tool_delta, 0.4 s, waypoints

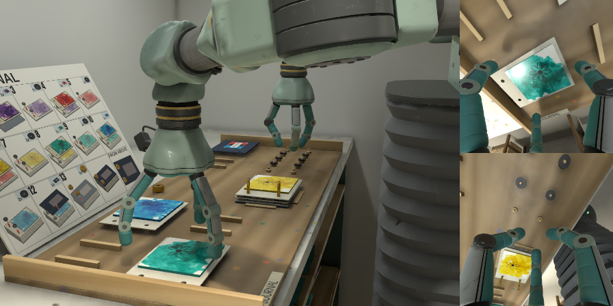R 141 238 1103, 0 100 0, 88 0 -47, 39, tips 0 -29 146, 23 13 146, -23 13 146. L -69 266 644, -1 100 -1, 31 2 95, 130, tips 0 73 147, 63 -36 147, -63 -36 147. Base. Camera 325, 0 23 97, 100 0 0

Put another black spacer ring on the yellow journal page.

R543496503501500581503t500500500i502501501m498501501 L500500500500500500501t500500500i500500500m500500500 B500500500
